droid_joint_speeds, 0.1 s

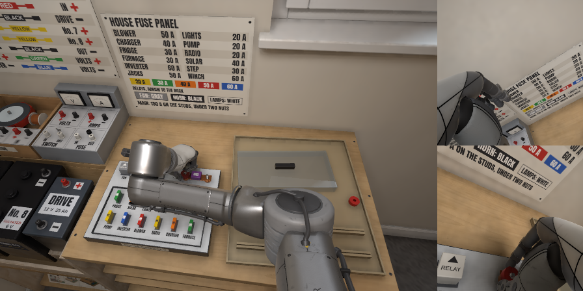R joints 58 22 -78 81 26 -86 109, 705 -49 58, 0 1 -100, 85 -52 -1, 8, tips 16 35 134, 16 69 135, 7 49 67, -12 47 60. L joints 98 41 -49 93 70 -105 66, 689 72 618, 0 0 -100, -100 0 0, 104, tips 9 10 133, 25 -112 135, 7 -113 135, -11 -113 131. Torso joints 833. Base. Camera 257 -187 711, 65 4 -76, 2 -100 -3

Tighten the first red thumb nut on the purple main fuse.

[0.00, 0.01, 0.00, 0.01, 0.00, 0.00, 0.00, 1.00, 0.000, 0.000, 0.000, 0.000, 0.000, 0.000, 0.000, 0.000, 0.000, 0.000, 0.000, 0.000, 0.00, 0.00, 0.00, 0.00, 0.00, 0.00, 0.00, 0.00, 0.000, 0.000, 0.000, 0.000, 0.000, 0.000, 0.000, 0.000, 0.000, 0.000, 0.000, 0.000, -0.001, 0.000, 0.000, 0.00]
